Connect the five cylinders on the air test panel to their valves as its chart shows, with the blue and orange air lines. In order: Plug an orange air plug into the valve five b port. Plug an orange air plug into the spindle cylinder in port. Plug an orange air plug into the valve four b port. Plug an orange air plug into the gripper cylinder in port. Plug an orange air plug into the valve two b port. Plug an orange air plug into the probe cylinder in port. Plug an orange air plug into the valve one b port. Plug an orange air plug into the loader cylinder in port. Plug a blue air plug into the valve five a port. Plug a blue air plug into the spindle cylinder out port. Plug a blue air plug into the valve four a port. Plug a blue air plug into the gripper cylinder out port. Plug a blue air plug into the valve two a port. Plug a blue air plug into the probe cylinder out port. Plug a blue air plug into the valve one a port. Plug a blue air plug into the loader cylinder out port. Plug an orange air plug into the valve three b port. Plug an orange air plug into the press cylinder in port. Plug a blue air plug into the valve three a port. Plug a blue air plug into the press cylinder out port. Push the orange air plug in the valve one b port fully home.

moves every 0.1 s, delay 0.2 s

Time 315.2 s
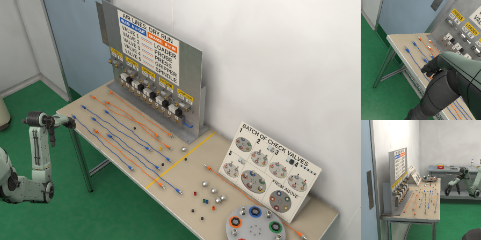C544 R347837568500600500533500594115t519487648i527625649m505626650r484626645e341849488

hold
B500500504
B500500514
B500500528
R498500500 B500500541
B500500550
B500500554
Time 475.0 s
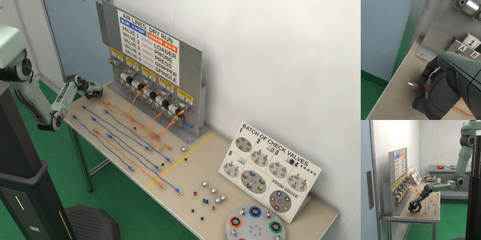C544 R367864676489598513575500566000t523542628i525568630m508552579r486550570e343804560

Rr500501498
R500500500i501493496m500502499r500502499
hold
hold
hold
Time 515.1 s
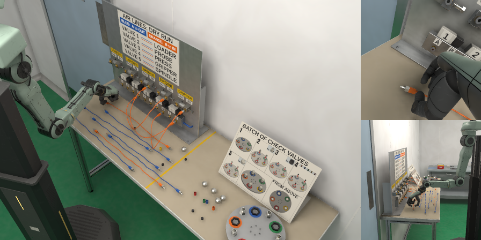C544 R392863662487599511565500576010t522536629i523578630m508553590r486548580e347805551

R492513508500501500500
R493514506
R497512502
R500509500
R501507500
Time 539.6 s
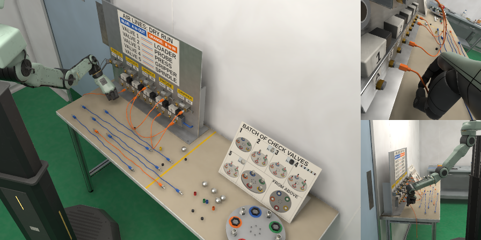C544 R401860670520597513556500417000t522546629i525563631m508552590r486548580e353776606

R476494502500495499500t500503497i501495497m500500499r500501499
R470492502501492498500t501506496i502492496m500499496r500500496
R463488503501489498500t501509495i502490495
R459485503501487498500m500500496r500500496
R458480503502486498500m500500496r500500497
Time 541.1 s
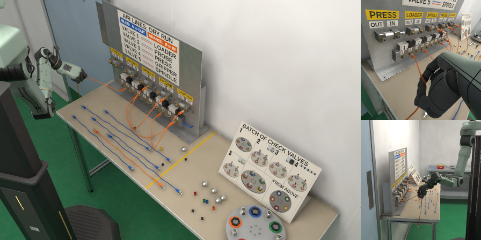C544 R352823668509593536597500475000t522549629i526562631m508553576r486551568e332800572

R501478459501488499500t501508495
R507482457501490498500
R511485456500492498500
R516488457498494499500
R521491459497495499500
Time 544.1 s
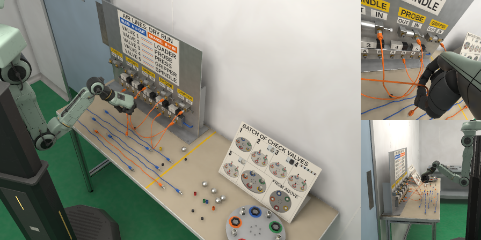C544 R432822595499599514600500507000t522548629i527561630m508554575r486552567e341807536

hold
R500500499
hold
hold
hold
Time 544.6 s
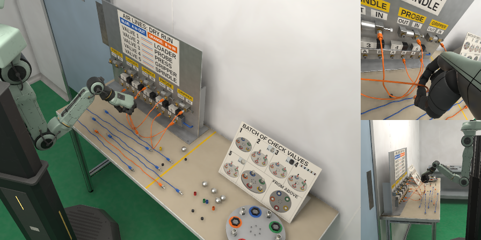C544 R432822595499599514600500507000t522548629i527561630m508554575r486552567e341807536

hold
hold
hold
hold
hold
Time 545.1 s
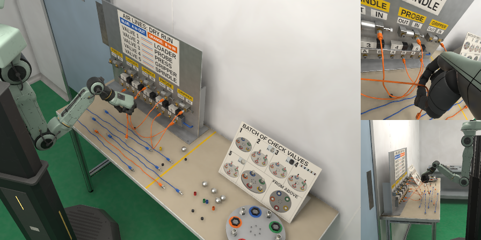C544 R432822595499599514600500507000t522548629i527561630m508554575r486552567e341807536

hold
hold
hold
hold
hold
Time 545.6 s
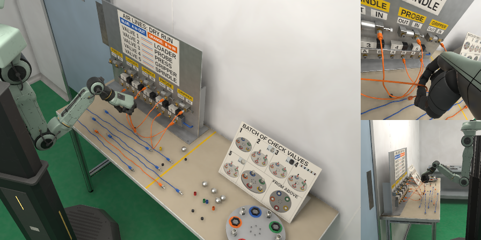C544 R432822595499599514600500507000t522548629i527561630m508554575r486552567e341807536

hold
hold
hold
hold
hold
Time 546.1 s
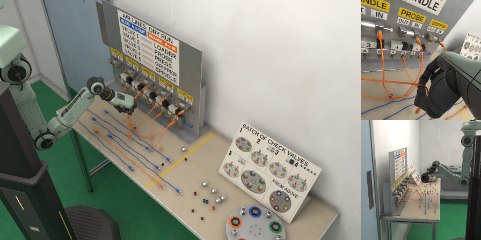C544 R432822595499599514600500507000t522548629i527561630m508554575r486552567e341807536

hold
hold
hold
hold
hold
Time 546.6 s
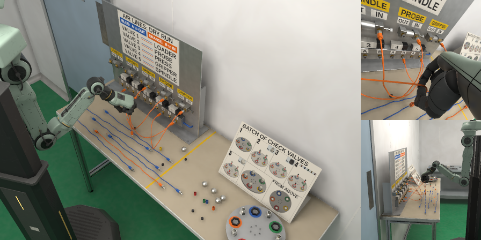C544 R432822595499599514600500507000t522548629i527561630m508554575r486552567e341807536

hold
hold
hold
hold
hold
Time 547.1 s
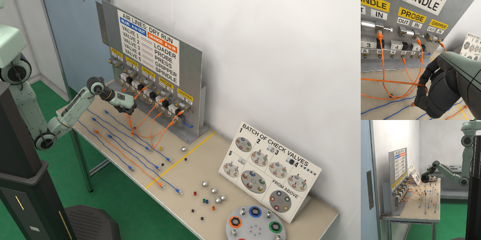C544 R432822595499599514600500507000t522548629i527561630m508554575r486552567e341807536

hold
hold
hold
hold
hold
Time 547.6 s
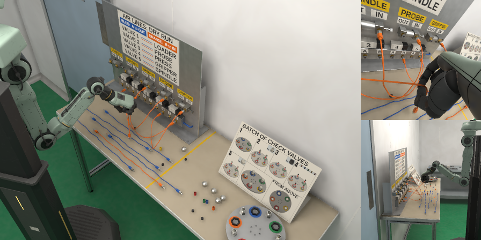C544 R432822595499599514600500507000t522548629i527561630m508554575r486552567e341807536

hold
hold
hold
hold
hold
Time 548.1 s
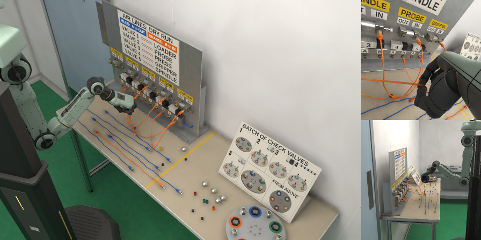C544 R432822595499599514600500507000t522548629i527561630m508554575r486552567e341807536

hold
hold
hold
hold
hold
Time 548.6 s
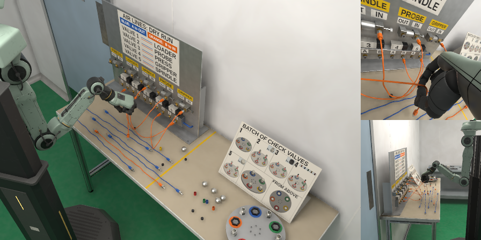C544 R432822595499599514600500507000t522548629i527561630m508554575r486552567e341807536

hold
hold
hold
hold
hold
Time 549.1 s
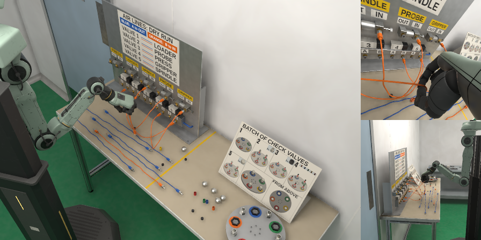C544 R432822595499599514600500507000t522548629i527561630m508554575r486552567e341807536

hold
hold
hold
hold
hold
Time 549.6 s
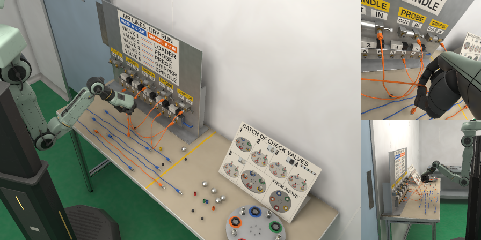C544 R432822595499599514600500507000t522548629i527561630m508554575r486552567e341807536

hold
hold
hold
hold
hold
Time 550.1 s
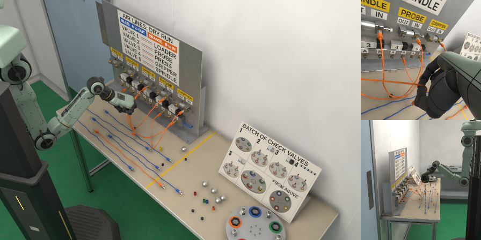C544 R432822595499599514600500507000t522548629i527561630m508554575r486552567e341807536

hold
hold
hold
hold
hold
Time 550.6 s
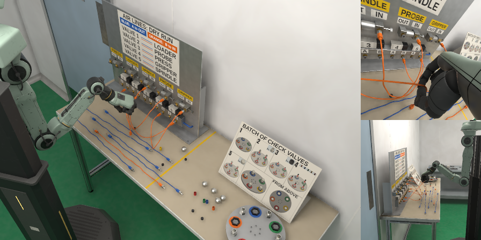C544 R432822595499599514600500507000t522548629i527561630m508554575r486552567e341807536

hold
hold
hold
hold
hold
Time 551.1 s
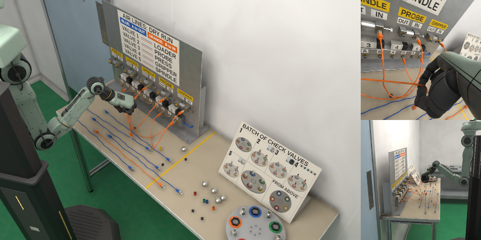C544 R432822595499599514600500507000t522548629i527561630m508554575r486552567e341807536

hold
hold
hold
hold
hold
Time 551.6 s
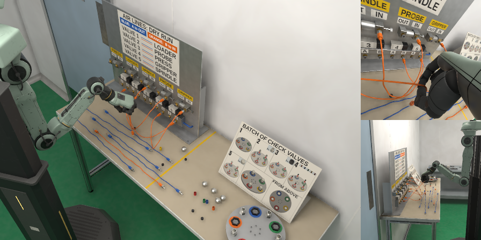C544 R432822595499599514600500507000t522548629i527561630m508554575r486552567e341807536

hold
hold
hold
hold
hold
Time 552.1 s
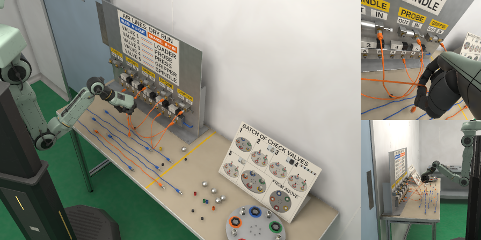C544 R432822595499599514600500507000t522548629i527561630m508554575r486552567e341807536

hold
hold
hold
hold
hold
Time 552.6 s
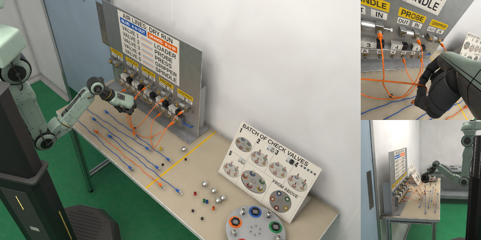C544 R432822595499599514600500507000t522548629i527561630m508554575r486552567e341807536

hold
hold
hold
hold
hold
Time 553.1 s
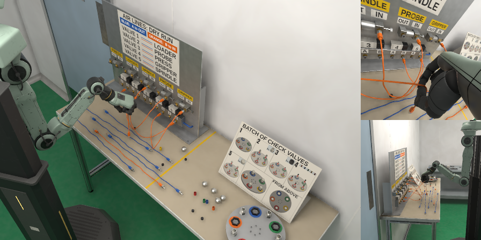C544 R432822595499599514600500507000t522548629i527561630m508554575r486552567e341807536

hold
hold
hold
hold
hold
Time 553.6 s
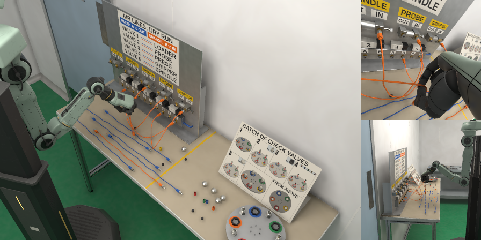C544 R432822595499599514600500507000t522548629i527561630m508554575r486552567e341807536

hold
hold
hold
hold
hold
